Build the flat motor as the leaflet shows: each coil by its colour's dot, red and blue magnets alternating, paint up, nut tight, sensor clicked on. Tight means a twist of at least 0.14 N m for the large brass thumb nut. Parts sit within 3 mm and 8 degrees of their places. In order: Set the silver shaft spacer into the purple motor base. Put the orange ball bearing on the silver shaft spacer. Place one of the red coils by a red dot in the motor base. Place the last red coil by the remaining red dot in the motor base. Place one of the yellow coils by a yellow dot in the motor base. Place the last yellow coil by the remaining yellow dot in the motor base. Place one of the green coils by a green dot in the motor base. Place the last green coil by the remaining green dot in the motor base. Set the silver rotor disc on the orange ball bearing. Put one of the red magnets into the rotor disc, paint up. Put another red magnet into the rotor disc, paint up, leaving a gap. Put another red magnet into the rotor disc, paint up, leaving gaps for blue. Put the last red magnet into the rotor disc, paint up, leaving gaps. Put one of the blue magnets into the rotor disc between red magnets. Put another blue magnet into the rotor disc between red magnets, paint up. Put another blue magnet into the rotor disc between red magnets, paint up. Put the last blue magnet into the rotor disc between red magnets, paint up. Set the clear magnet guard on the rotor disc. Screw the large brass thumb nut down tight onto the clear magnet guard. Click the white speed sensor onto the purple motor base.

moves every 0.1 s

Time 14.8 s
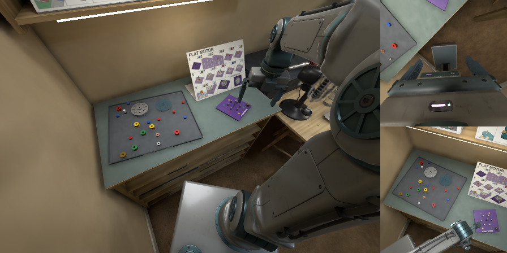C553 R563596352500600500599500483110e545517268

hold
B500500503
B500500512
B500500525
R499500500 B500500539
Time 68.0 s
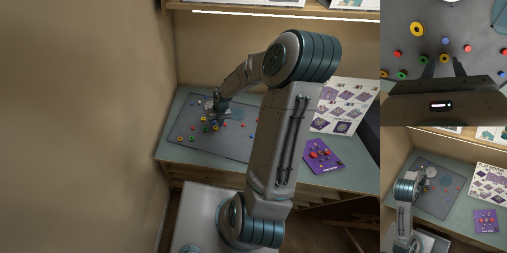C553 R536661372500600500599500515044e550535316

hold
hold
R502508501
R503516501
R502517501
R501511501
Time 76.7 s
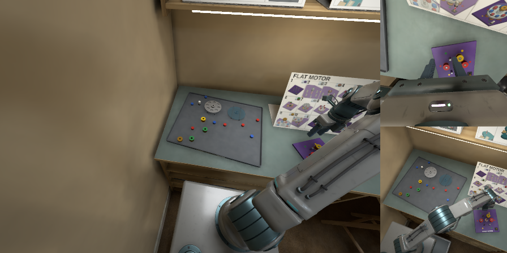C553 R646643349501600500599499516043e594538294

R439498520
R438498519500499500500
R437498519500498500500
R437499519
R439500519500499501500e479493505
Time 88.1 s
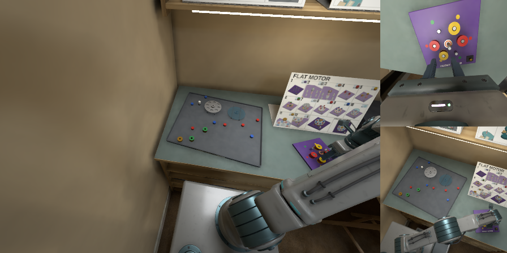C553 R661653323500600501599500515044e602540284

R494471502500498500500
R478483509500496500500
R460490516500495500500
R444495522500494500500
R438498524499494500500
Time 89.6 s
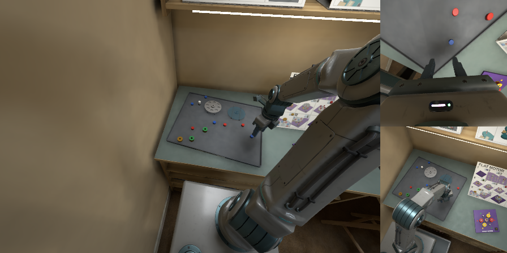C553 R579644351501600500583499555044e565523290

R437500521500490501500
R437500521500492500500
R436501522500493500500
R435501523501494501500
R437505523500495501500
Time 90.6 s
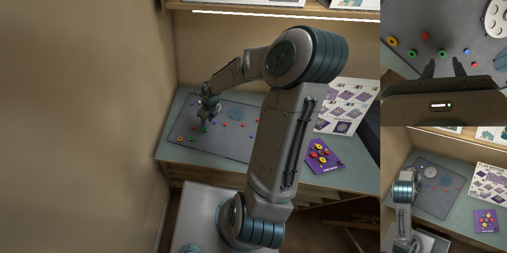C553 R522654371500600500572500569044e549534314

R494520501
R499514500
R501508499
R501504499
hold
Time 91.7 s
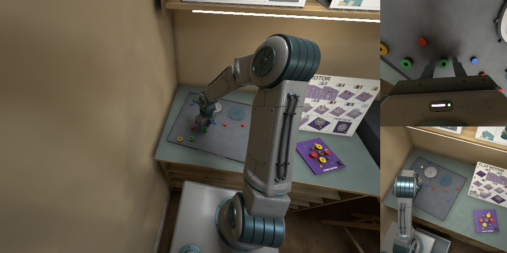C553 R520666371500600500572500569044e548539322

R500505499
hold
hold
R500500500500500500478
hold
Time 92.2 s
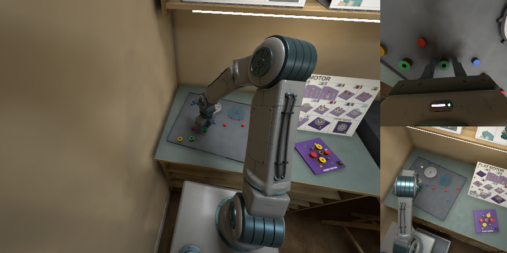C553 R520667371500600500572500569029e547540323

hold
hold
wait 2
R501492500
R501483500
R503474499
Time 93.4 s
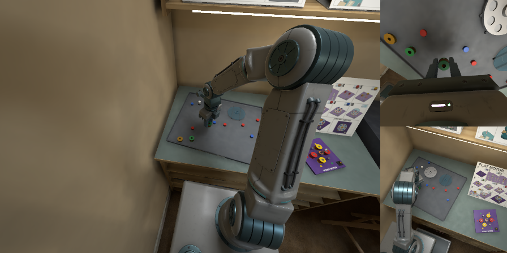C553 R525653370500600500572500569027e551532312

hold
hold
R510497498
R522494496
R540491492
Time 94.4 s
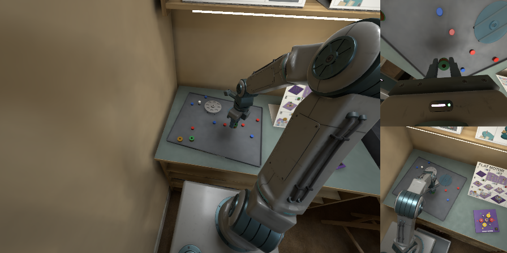C553 R559646363500600500572500569027e563526298

R564495485e522498483
R565497485
R566499485
R566498485
R565498485
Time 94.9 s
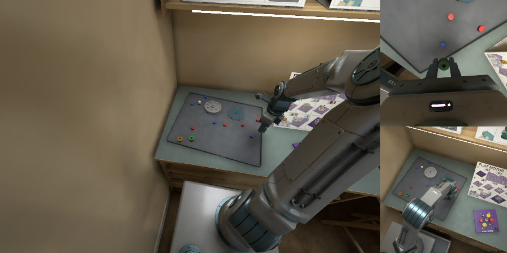C553 R593644355500600500572500569027e574527292

R565500485
R564501486
R563501486
R564500486
R564499485
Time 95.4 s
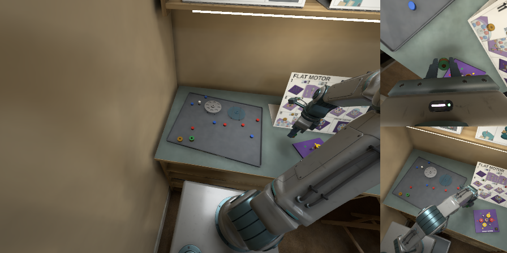C553 R626644348500600500572500569027e588532289

R563500485
R558503486
R548508489
R536513492
R521519495
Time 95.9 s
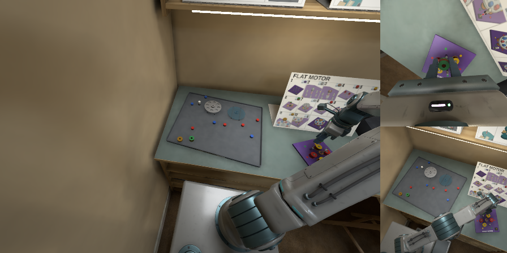C553 R653647342500600500572500569027e602541288

R509523498
R502521500
R499517501
R499512500
R499509500
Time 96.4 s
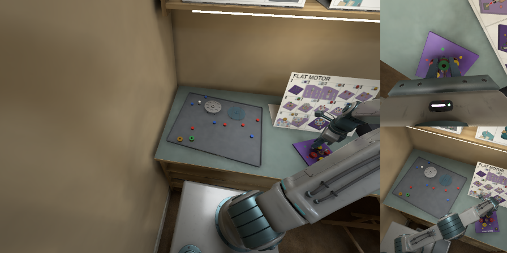C553 R656657341500600500572500569027e606546290

R500505500
R500503500e504502497
R500502500e503502497
R500502499
hold
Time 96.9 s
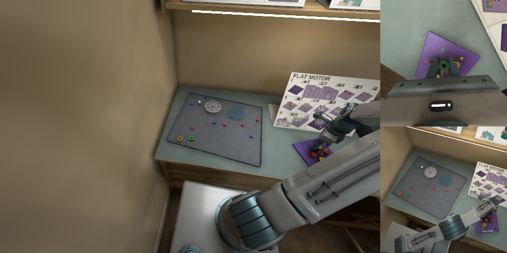C553 R656658341500600500572500569027e607547289

hold
hold
R500502500
R500504499
R500506499
R499507499
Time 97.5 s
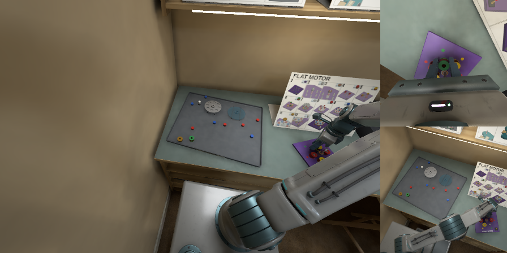C553 R656660341500600500572500569027e608548289

R499510500
R500512500
R500510500
R500506500
R500503500
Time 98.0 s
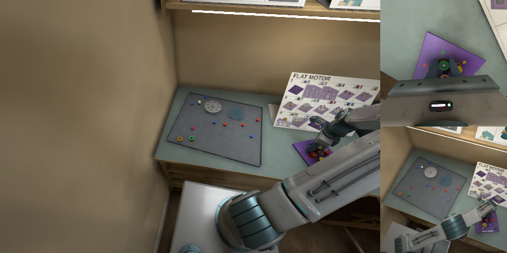C553 R655665341500600500572500569027e610550291

hold
hold
hold
R500500499500500500514
R500500499500500500506
hold
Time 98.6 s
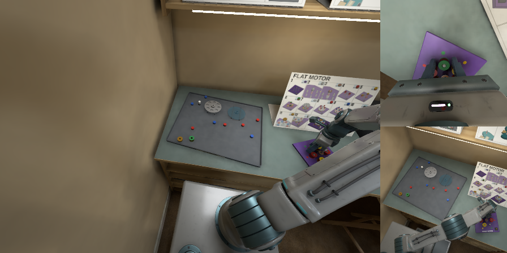C553 R656665341500600500572500569041e610550291

hold
hold
hold
R500490500
R500478500
R500466499
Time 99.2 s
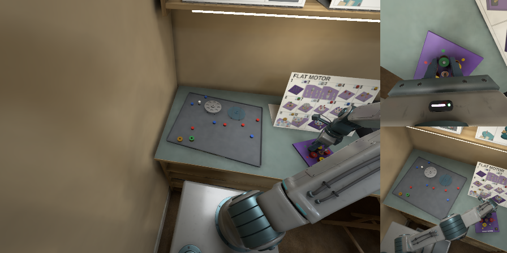C553 R656659341500600500572500569033e608548290

R500461498500500500511
R499464499
R495471501500499500500
R481481503500498500500
R464488504500496501500
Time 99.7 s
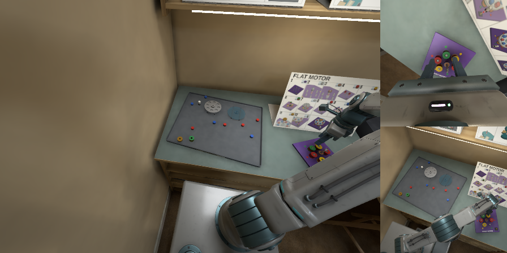C553 R652645341500600500571500570044e601540286

R448494504500496501500
R439497505500496500500
R435499505500495500500
R435500506500494500500
R436499507500494500500
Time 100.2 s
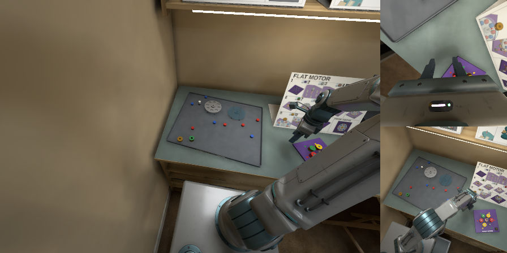C553 R622643343500600500565499576044e585529285

R436498507500493501500
R436498507500493501500
R436499506500493501500
R435500506500493500500
R434500505499492500500
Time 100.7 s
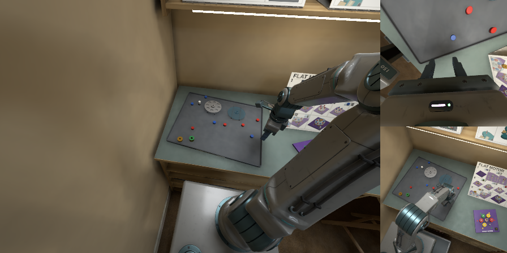C553 R585643346500600500554499584044e570523285

R433500506500492500500
R434499506500493501500
R436499505500493501500
R438499505500493501500
R438501506500494501500
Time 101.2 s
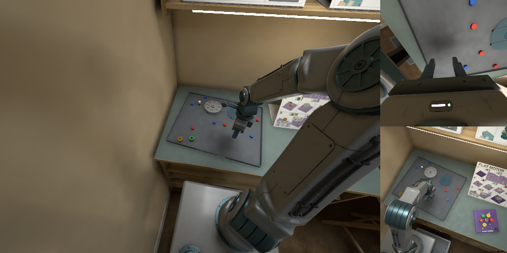C553 R555643349500600500544500590044e559521287

R437502507500495500500e491503515
R436503507500496500500e491505519
R436504506500496501500
R436507506
R439511506500498501500
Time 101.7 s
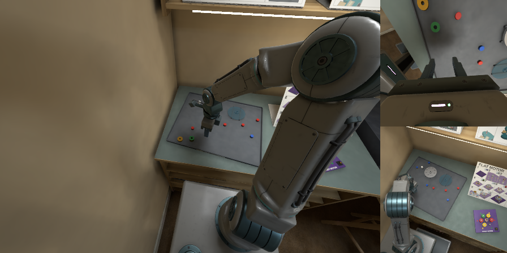C553 R519645352500600500537500593044e552524297

R449519505
R460525504
R476527503
R488525501
R496519500
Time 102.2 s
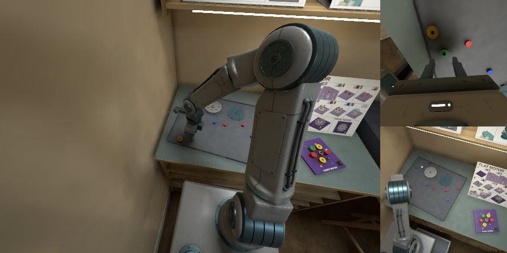C553 R504656353500600500536500593044e545531311

R499512501
R500507501
R501504500
hold
hold
hold
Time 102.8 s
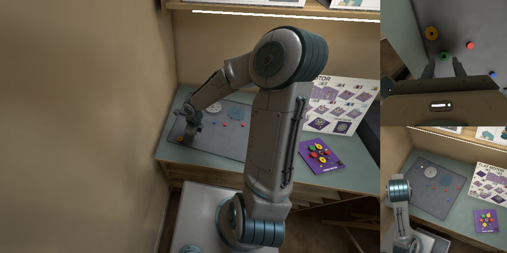C553 R504660354499600500536500593044e544533314

R501505500
R501511501
R501514501
R500513501
R500510500
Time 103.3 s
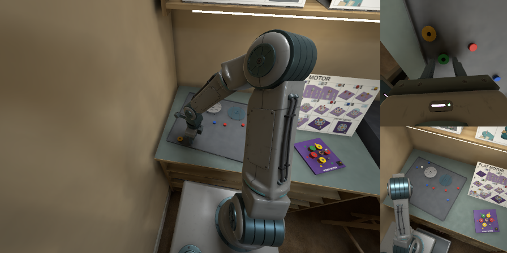C553 R504666354499600500536500593044e542536318

R500506501
hold
hold
R500500500500500500478
hold
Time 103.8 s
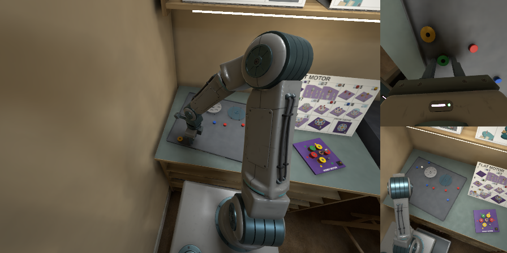C553 R504667354499600500536500593027e542537319

hold
hold
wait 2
R500491500
R501483500
R503475499
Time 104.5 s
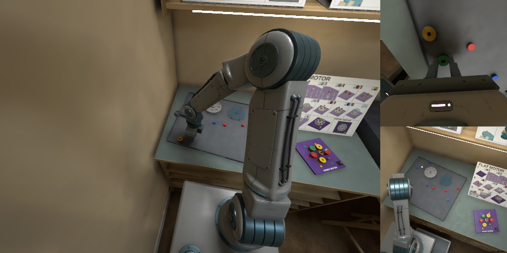C553 R504663354499600500536500593027e543535317

R506472498
R510474498
R513480497
R509489498
hold
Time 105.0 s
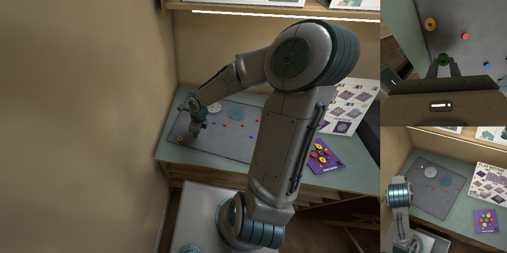C553 R509653353499600500536500593027e547529307

R500500501
hold
hold
hold
R510497498500501500500
R523494496
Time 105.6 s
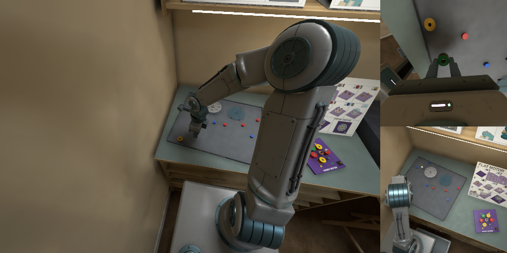C553 R510652353500600500536500593027e548529307

R542489493500502500500
R556486490500503500500
R563486488500505500500
R565488487500506499500
R566491487499506499500
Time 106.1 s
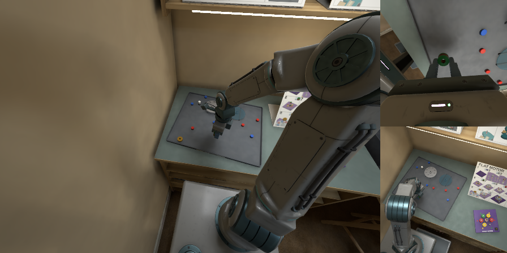C553 R538646348499600501543500590027e556522291

R567492488499506499500
R566495489500507500500
R564498489500507500500
R564500489500507499500
R565500488500508499500
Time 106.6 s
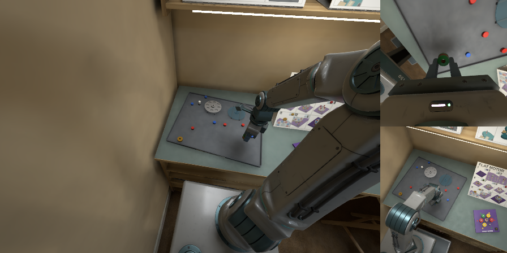C553 R571644343499600500553500585027e563521283

R565499487500508499500
R566499487500507500500e525505494
R567499488500507500500e528507495
R568499488500507499500e529509496
R567499488500507499500
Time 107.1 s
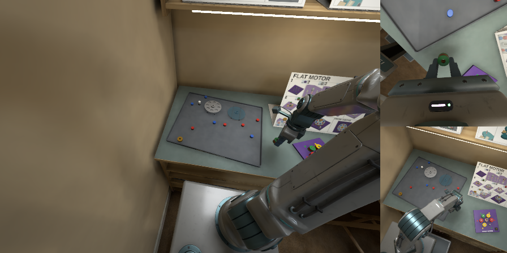C553 R606644336499600500564500577027e575524280

R566499488500507499500
R565499488500506500500
R565499488500505500500
R565500488500504499500
R566501487500503499500
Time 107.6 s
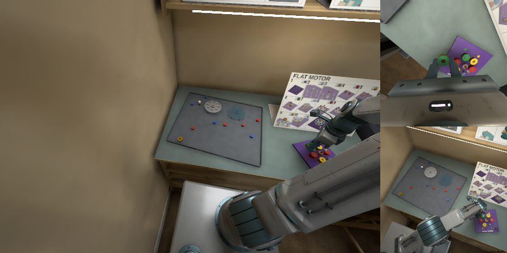C553 R640643330499600500571500570027e592532279

R565501488
R561503489
R551508490
R539513492
R523520496
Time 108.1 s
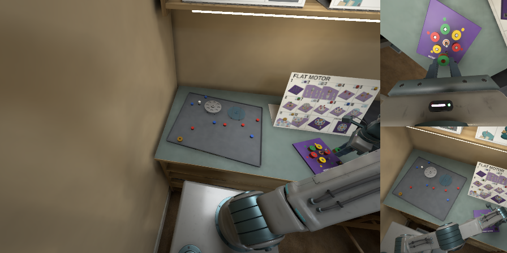C553 R667646325499600500572500569027e608544279

R510525499
R502523500
R500518500
R499512500
R499508500
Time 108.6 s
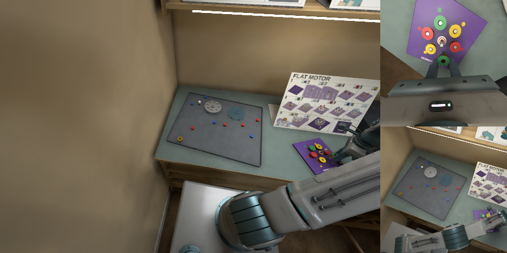C553 R671657324500600500572500569027e613549280

R499504500
R500503500
R500502501
R500502501
hold
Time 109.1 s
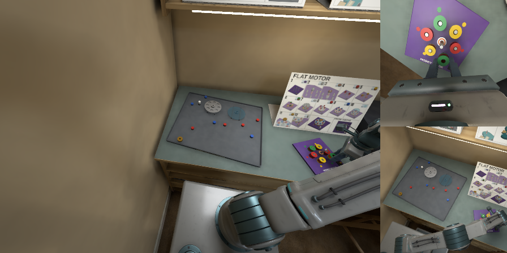C553 R671659325500600500572500569027e613550281

hold
hold
R500501500
R500503500
R500506500
R500508500
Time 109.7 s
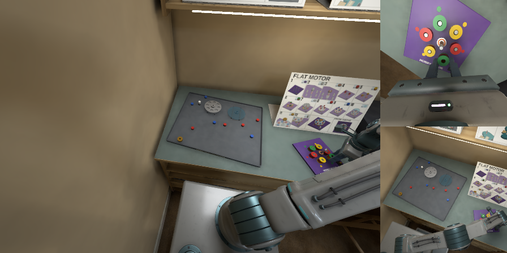C553 R671660325500600500572500569027e614550281

R500510500
R500511500
R500510500
R499507500
hold
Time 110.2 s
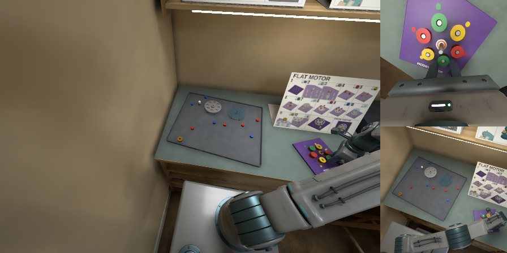C553 R671665325500600500572500569027e615553282

hold
R500500500
hold
R500500500500500500514
R500500500500500500506
hold
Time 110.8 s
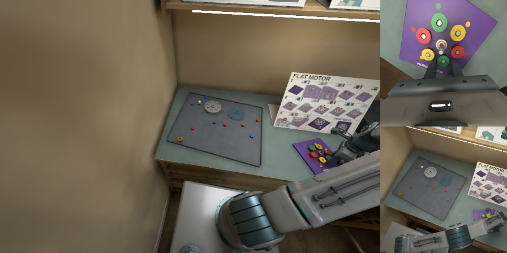C553 R671665325500600500572500569033e616553282

hold
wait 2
R500489500
R499477500
R499464500
R499459500500500500509
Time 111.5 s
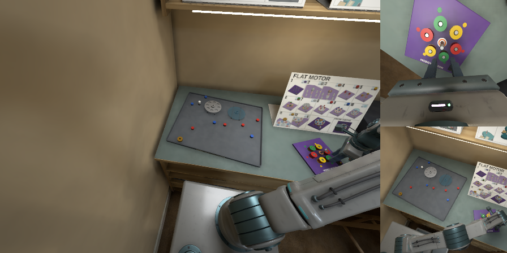C553 R671657325500600500572500569033e613549281

R499462501500501500500
R495471503500502500500
R481482513500504500500
R465490524500505500500
R453495532500506500500e479486512
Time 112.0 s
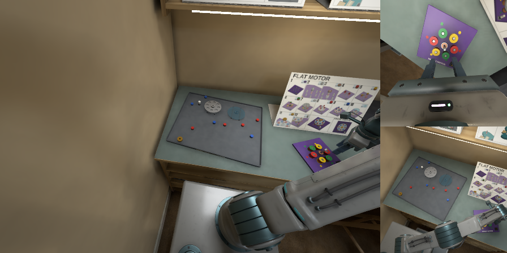C553 R665644328500600501575499566042e604541281

R448497534500506501500
R446498536500507501500
R444499538500509500500
R443499538500510500500
R443499537500511500500
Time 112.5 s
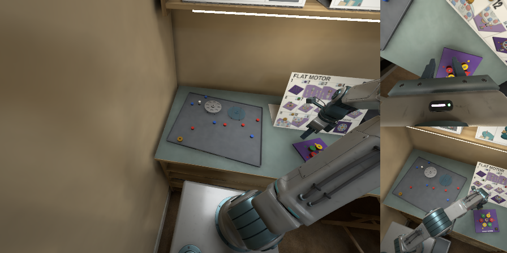C553 R638643346501600501583499555042e591534289

R444499537500511500500
R444499538500511501500
R445499538500511501500
R446500537500511500500
R446501538500511500500
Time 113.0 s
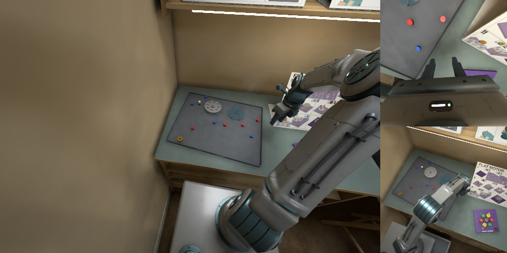C553 R609642366500600500593500538042e579533300

R445502538500511500500
R445501539500511500500
R446501538500510500500
R446500539501510501500
R445500538501509501500
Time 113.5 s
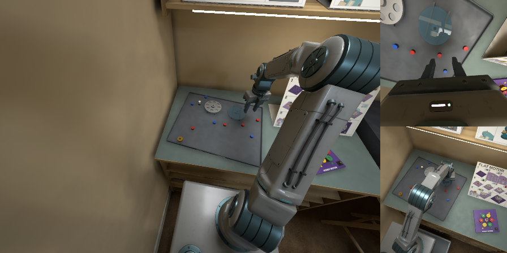C553 R581643385501600500598499519042e568537314

R444501538500507500500
R443503536500506500500
R444505536500505500500e479520528
R447508535501504500500
R454514532
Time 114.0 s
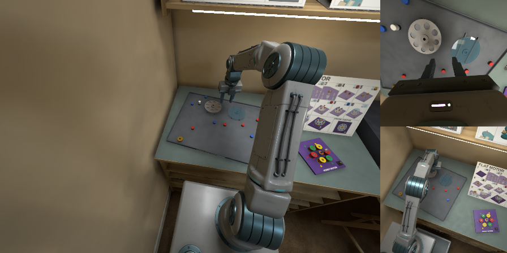C553 R552644404501600500600499508042e556546328

R462520527
R475524518
R486524511
R494519505
R497513501
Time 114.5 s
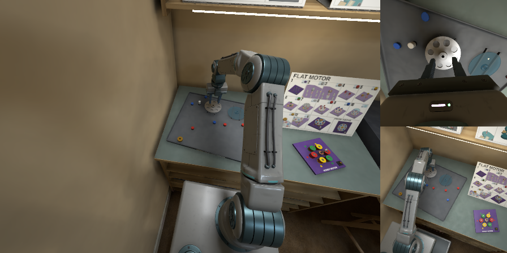C553 R537656415501600500600499506042e550556337

R499508500
R500505500
R500502500
hold
hold
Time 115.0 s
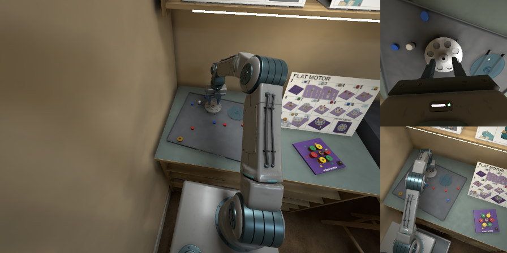C553 R537658415501600501600499506042e550557338

hold
R500507500
R500513500
R500514500
R500508501
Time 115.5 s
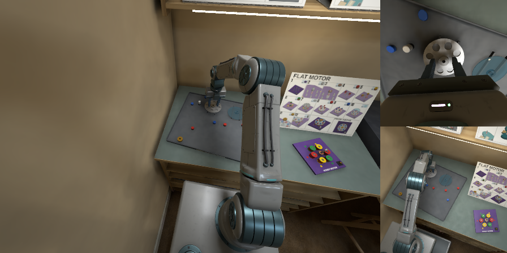C553 R536663415501600501600499507042e550559339

R500504500
hold
hold
R500500500500500501475
hold
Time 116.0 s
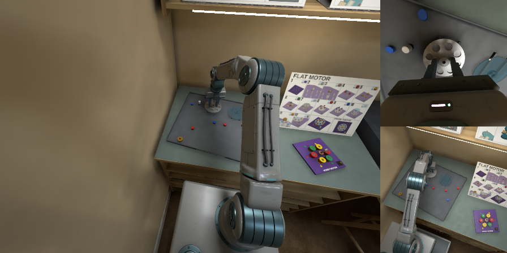C553 R536663415500600501600500506025e550560340

hold
hold
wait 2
R500492500
R500484500
R502474498
